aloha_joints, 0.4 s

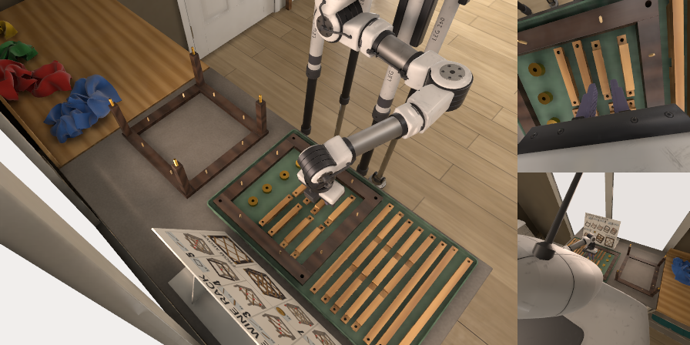R joints -87 93 94 106 83 99 160, 587 272 58, -26 -1 -97, -1 100 0, 24. Torso joints 686. Base. Camera 1024 527 934, -35 -41 -84, -72 70 -4
[-1.521, 1.623, 1.644, 1.855, 1.450, 1.730, 2.796, 0.22, 0.686, 0.000, 0.000, 0.000]

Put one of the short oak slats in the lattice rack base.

[-1.517, 1.609, 1.662, 1.853, 1.469, 1.714, 2.796, 0.22, 0.686, 0.000, 0.000, 0.000]
